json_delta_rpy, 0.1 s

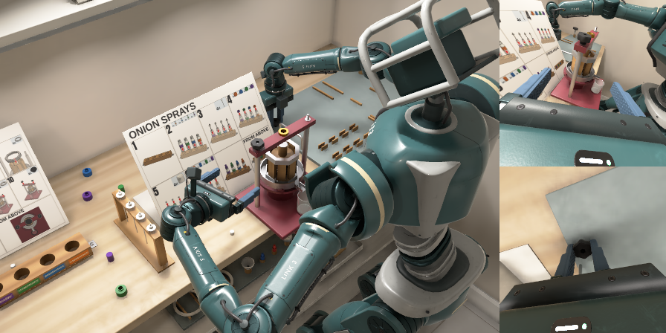R 615 -104 29, 0 0 -100, -7 -100 0, 28. L 327 282 203, 25 -95 -21, -97 -25 0, 109. Base. Camera -398 806 1057, 58 -46 -67, -64 -77 -3

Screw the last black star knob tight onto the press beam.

{"right": {"position": {"x": -0.9, "y": -1.1, "z": 11.0}, "grip": 0.21}}
